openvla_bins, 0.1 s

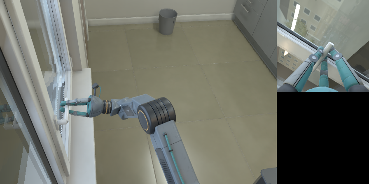R -294 51 1055, -95 -9 -31, -28 69 67, 13, tips 0 -5 153, 11 15 155, -14 15 156. Camera 1989, 5 -68 -73

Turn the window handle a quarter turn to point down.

127 131 131 122 128 127 97 128 128 127 128 128 128 128 128 128
